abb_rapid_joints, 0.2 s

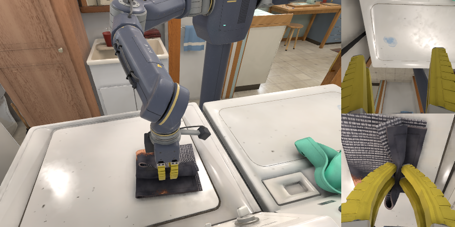R joints 93 58 -109 60 -107 92 -98, 634 -625 53, 0 1 -100, 95 -31 -1, 7. L joints 102 24 -86 68 142 -127 86, 710 173 286, 0 0 -100, -8 -100 0, 110. Camera 901 -733 497, -70 32 -63, 42 91 -1
T_ROB_R: MoveAbsJ [92.7,58.2,-108.8,60.4,-107.3,91.6,-98.3], vmax, fine, tool0;
T_ROB_R: g_MoveTo 6.8;
T_ROB_L: MoveAbsJ [101.5,23.9,-86.3,67.8,141.8,-127.0,85.7], vmax, fine, tool0;
T_ROB_L: g_MoveTo 110.1;

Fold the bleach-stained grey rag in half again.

T_ROB_R: MoveAbsJ [91.1,57.3,-108.4,58.8,-107.1,90.2,-97.7], vmax, fine, tool0;
T_ROB_R: g_MoveTo 22.6;
